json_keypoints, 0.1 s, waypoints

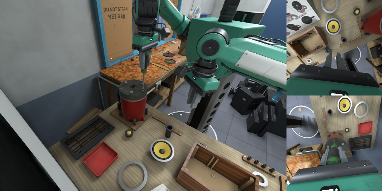R 578 54 367, 0 0 -100, 90 43 0, 29. L 501 284 297, 0 0 -100, -22 -98 0, 15. Base. Camera 837 516 602, -39 -69 -61, -88 46 4
{"right": {"points": [578.1, 53.7, 486.5, 555.8, 43.2, 366.6, 600.1, 64.1, 366.5]}, "left": {"points": [501.5, 284.0, 417.2, 497.6, 266.6, 297.2, 505.4, 301.1, 297.2]}, "base": [0.0, 0.0, 0.000]}

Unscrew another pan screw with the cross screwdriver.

{"right": {"points": [575.8, 51.3, 482.6, 572.9, 41.1, 362.6, 578.8, 60.2, 362.5]}, "left": {"points": [500.9, 283.7, 417.0, 497.7, 266.7, 296.9, 505.4, 301.3, 297.1]}, "base": [0.2, -0.1, -0.001]}
